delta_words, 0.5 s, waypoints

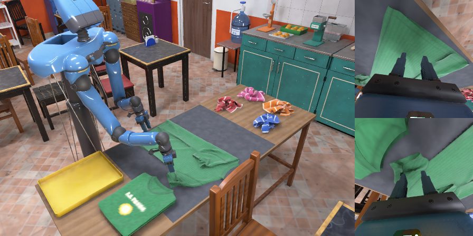R -71 1093 1119, 17 98 4, -9 -3 100, 38. L -248 1100 1510, 28 96 -9, 39 -3 92, 40. Base. Camera 1981, -2 56 83, 100 3 0

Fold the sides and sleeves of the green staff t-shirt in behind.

R right 35 down 11 near 72 tipaway 1 cw 6 tipleft 2 L left 94 down 20 near 37 tipaway 2 cw 23 tipleft 2 B500500500
